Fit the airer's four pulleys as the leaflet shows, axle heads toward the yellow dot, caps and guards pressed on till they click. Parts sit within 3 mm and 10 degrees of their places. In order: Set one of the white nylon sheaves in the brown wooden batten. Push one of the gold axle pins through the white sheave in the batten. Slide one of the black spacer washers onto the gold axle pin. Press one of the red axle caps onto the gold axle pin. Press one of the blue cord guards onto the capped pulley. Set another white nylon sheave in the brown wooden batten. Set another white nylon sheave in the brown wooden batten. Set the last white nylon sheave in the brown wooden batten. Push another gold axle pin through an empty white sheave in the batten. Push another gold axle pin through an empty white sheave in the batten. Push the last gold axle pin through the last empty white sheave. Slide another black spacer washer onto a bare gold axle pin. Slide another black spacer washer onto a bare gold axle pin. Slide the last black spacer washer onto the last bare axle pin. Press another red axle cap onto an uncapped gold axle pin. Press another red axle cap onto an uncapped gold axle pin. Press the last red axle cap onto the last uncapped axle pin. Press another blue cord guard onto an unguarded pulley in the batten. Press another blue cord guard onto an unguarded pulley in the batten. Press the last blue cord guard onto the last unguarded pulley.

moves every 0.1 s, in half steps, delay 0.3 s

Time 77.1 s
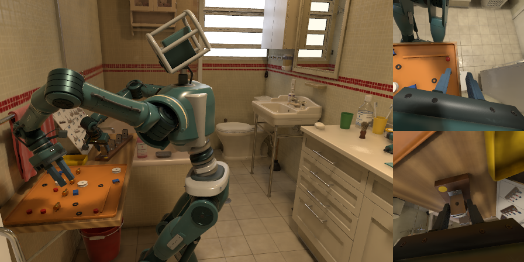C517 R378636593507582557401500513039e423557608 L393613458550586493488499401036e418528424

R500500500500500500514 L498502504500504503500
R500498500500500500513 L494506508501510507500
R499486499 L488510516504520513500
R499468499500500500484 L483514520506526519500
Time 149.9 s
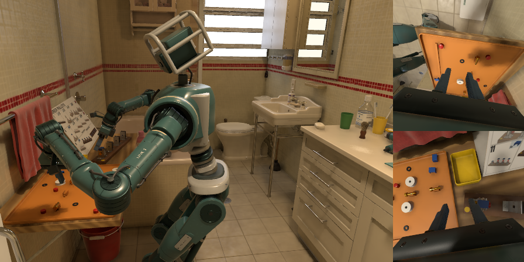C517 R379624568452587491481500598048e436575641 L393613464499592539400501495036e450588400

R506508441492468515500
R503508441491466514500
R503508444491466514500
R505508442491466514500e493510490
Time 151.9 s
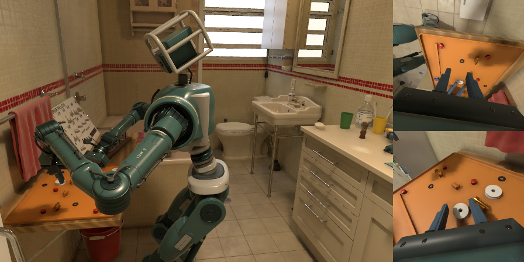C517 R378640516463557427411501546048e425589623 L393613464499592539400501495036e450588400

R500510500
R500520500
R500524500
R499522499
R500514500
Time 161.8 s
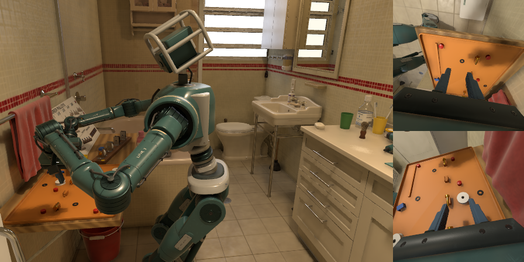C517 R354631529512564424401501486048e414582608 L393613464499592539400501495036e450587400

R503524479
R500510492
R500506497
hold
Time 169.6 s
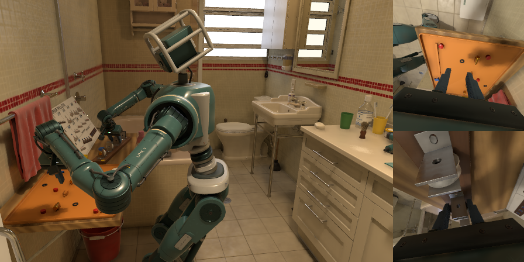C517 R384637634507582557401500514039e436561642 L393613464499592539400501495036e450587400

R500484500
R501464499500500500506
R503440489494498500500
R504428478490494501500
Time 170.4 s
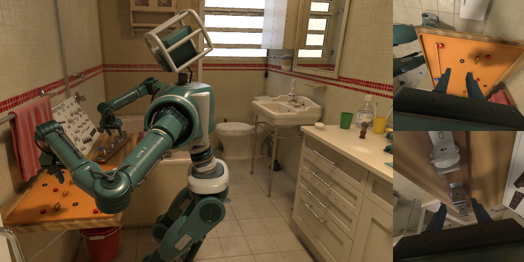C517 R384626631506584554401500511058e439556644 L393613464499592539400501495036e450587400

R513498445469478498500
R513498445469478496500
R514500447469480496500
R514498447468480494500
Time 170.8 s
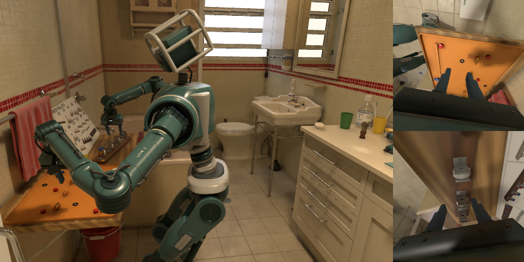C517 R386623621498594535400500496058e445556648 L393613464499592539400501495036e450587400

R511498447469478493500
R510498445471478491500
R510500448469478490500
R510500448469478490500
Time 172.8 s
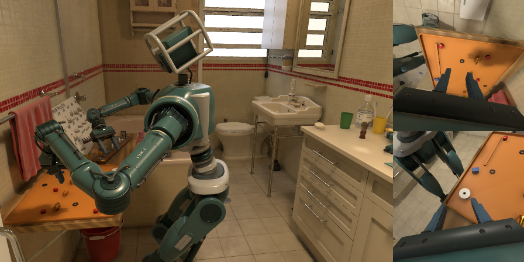C517 R399628561555570455436501424058e427572632 L393613464499592539400501495036e450587400

R528538477
R518526487500500500500
R507514493
R503506497
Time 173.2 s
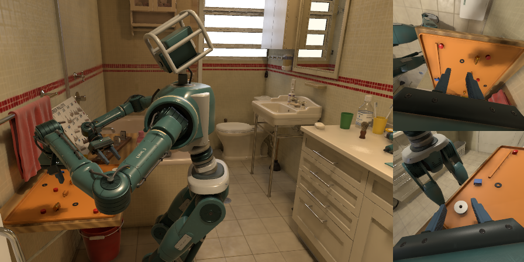C517 R404636551569557455445501417058e421580623 L392613464499592539400501495036e450587400

hold
hold
R500500500
hold
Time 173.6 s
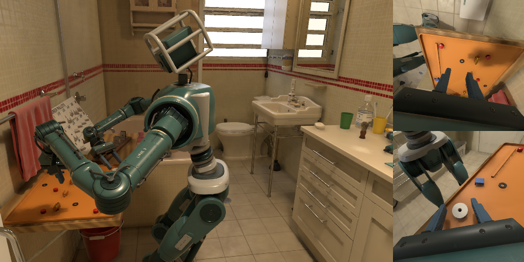C517 R406640549569557455445501417058e421582622 L393613464499592539400501495036e450587400

hold
R501510499
R501520499
R501526499
R501522499
R501514499
hold
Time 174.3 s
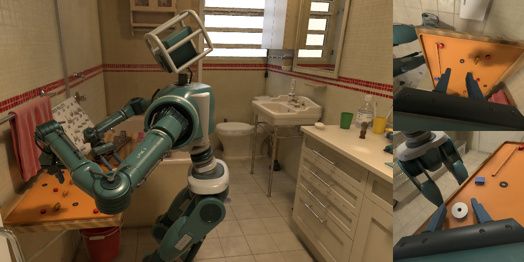C517 R407642549569557455445501417058e421583622 L393613464499592539400501495036e450587400

hold
R500500500500500500478
hold
hold
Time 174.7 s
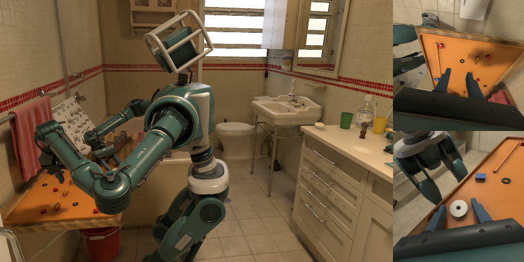C517 R407645548569557455445501417058e421584621 L393613464499592539400501495036e450587400

hold
hold
hold
R500500500500500500495
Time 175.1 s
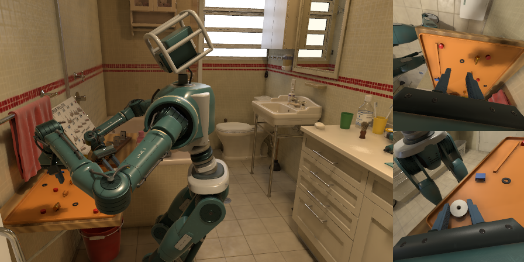C517 R407645548569557455445501417039e421584621 L393613464499592539400501495036e450587400

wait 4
R499482501
R494462505
R480446523503504503500
R469440544505508506500
R472454565509516513500
R482474578513522518500e545454568
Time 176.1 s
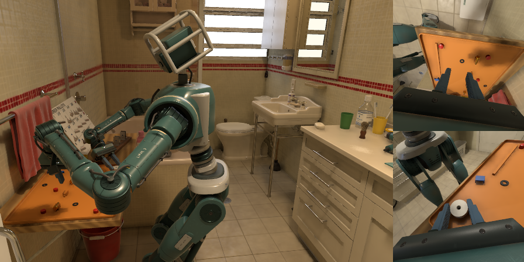C517 R406641549568558455445501417039e421583622 L393613464499592539400501495036e450587400

R485486588517526519500
R485488591520526519500
R488488594520526519500
R489488593522526518500
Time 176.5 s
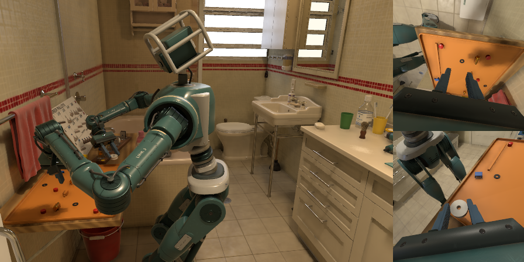C517 R401632562558566452436501423039e427574633 L393613464499592539400501495036e450587400

R489486590522526518500
R490486587522526515500
R490484587523526514500
R487484590525526513500
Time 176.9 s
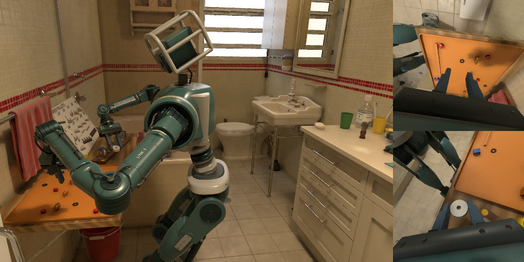C517 R398629582538580454421501438039e441567646 L393613464499592539400501495036e450588400

R485484588525526513500e544480519 Le500500500
R484486590526526511500
R484486587526526509500
R484486584526528509500
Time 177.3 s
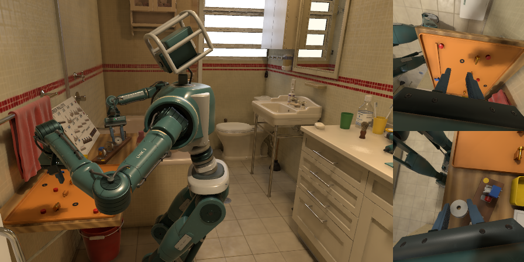C517 R396625601520591463411501455039e454564653 L393613464499592539400501495036e450588400

R485486586528528507500
R487486590529526506500
R485486591528526504500
R487488587527526503500
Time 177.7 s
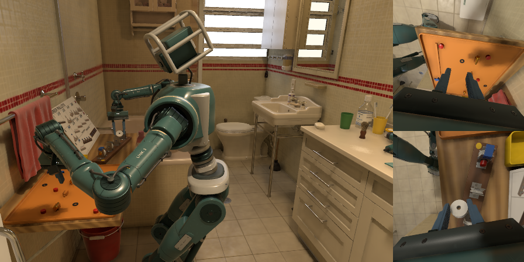C517 R392622620507597478403501474039e461561656 L393613464499592539400501495036e450588400

R487488590528526502500
R488490591528526502500
R490504584527524500500
R491522570523520498500e488498495
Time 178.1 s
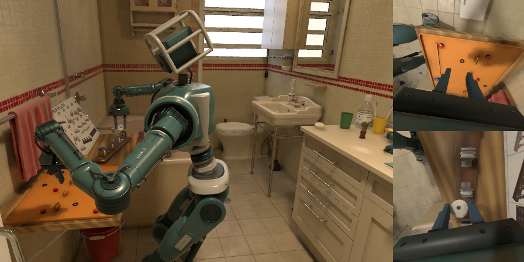C517 R390619639501600498400501494039e464560656 L393613464499592539400501495036e450588400

R495534542514512498500e489500497
R498534515e493504498
R499524501e499502499
hold
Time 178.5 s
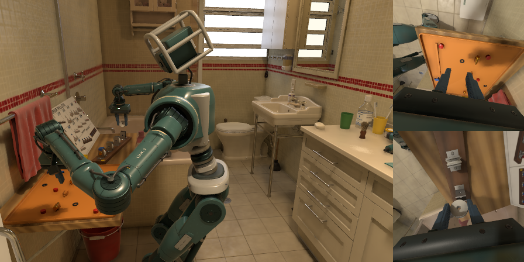C517 R388620657503599516401501511039e462560656 L393613464499592539400501495036e450588400

R499500499
R501500499500502500500
hold
hold
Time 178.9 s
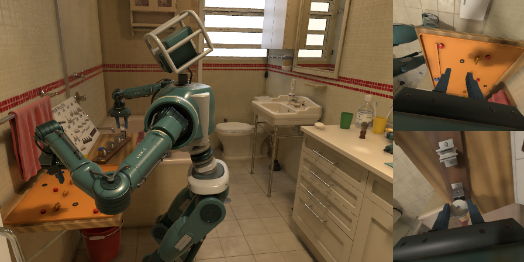C517 R387625659503598519401501513039e461561656 L393613464499592539400501495036e450588400

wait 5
R497506500
R493510501
R496512504501498501500
R500510506503498500500
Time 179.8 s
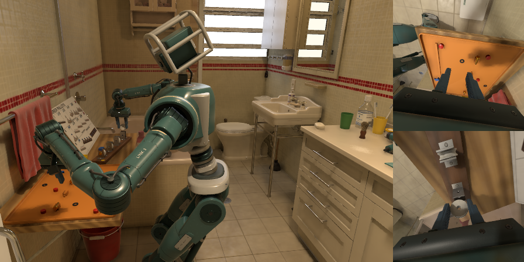C517 R387625659503598519401501514039e461561656 L393613464499592539400501495036e450588400

R503508503510500499500
R500508500517500498500
R499510499527500497500
R497510497533502498500
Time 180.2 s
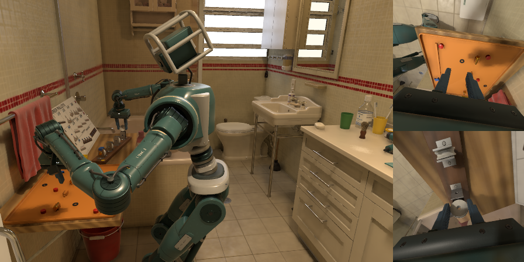C517 R387627660503598519401500513039e460561655 L393613464499592539400501495036e450588400

R497514497534502496500
R499520496533500495500
R500532494527500494500
R500538494520500495500
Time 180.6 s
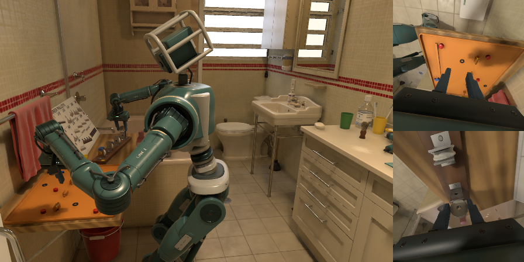C517 R386628659504593537401499514039e457561654 L393613464499592539400501495036e450588400

R500534494511500498500
R500528494
R500518497499500501500
hold
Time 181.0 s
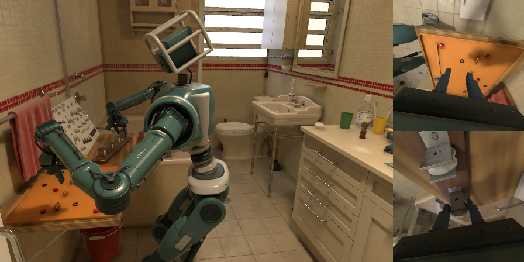C517 R386634658508583555401500514039e450563651 L392613464499592539400501495036e450588400

hold
hold
R500500497500500500515
R500500497500500500513
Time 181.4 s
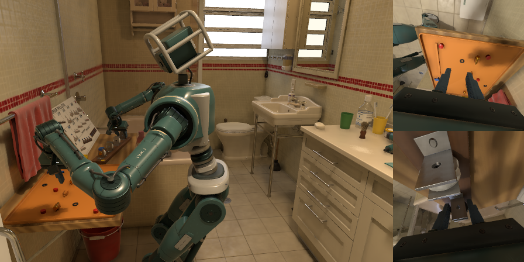C517 R386638658507582557401499514039e448565650 L393613464499592539400501495036e450588400

hold
hold
R500490500
R500472500
R497450494497500500484
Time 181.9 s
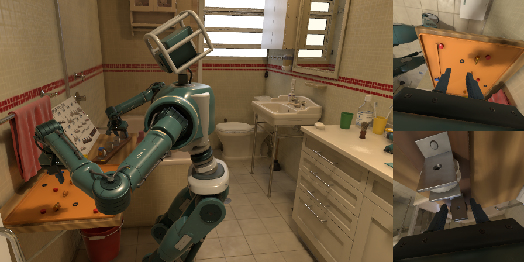C517 R386638657507582557401499514052e448565650 L393613464499592539400501495036e450588400

R497426484497498500500
R494430457496496501500e499474499
R489460419493496501500e478478487
R482486396492494500500
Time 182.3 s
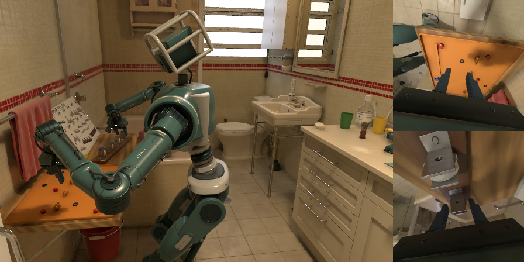C517 R386632657507582557401500514043e449563651 L393613464499592539400501495036e450588400

R479494393489494499500
R476496392489494499500
R476500390490492501500
R475504385490492501500
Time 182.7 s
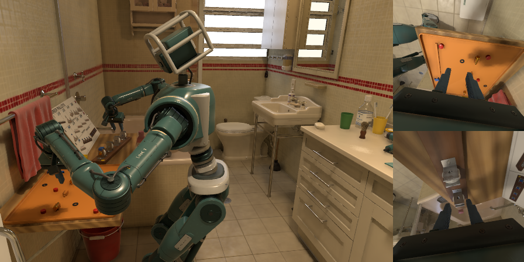C517 R384622642505585553401499510036e446559649 L393613464499592539400501495036e450588400

R479506387489494499500
R478502388487494501500
R473498390487492501500
R475496391489492499500e451498442
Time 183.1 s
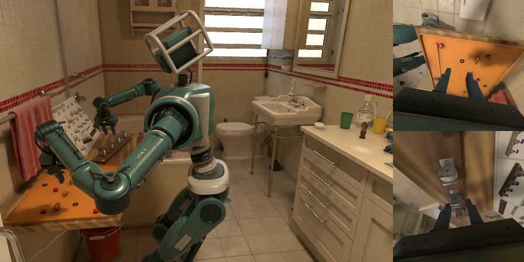C517 R379622618502588547400500505036e434559641 L393613464499592539400501495036e450588400

R480496388489492499500e454496439
R480500388490492501500e455498432
R476504387489494499500 Le497504500
R473508390489494499500
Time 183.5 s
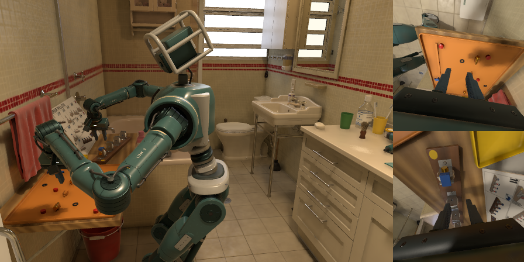C517 R373622594500592539400500500036e423559629 L392613464499592539400501495036e450587400

R479516393487492501500
R483524394489492499500
R480524394489494499500
R481532401490494501500
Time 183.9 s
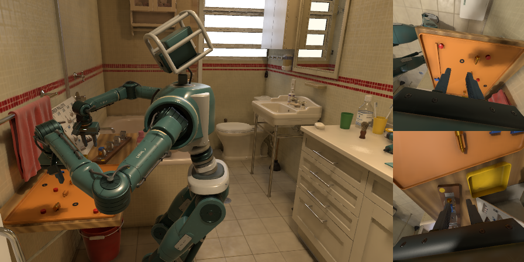C517 R369622570499595532400500495036e414560613 L392613464499592539400501495036e450587400

R482544411490494501500
R486548437493494501500
R493544474
R496532498
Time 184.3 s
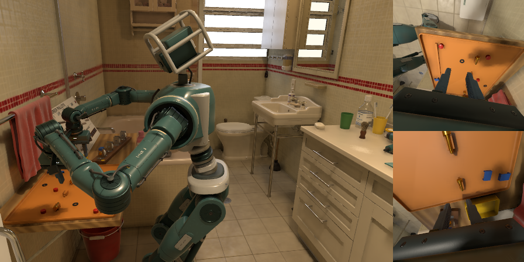C517 R365628548498597524401500490036e408564596 L393613464499592539400501495036e450587400

hold
R499504501
hold
hold
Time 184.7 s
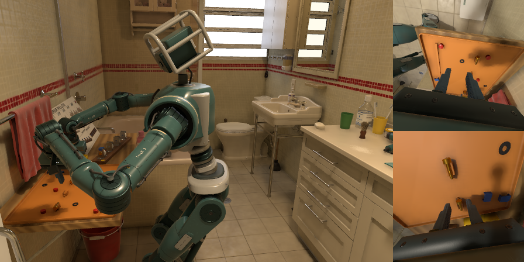C517 R363637540497598521401500488036e408570589 L393613464499592539400501495036e450587400

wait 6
R500510500
R500520500
R500526500499500499500
R499522501
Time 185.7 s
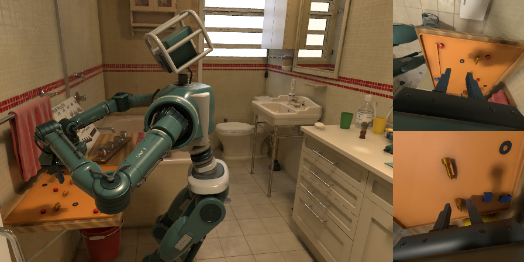C517 R363638540497598521401500487036e408570589 L393613464499592539400501495036e450587400

R499514501
hold
hold
hold
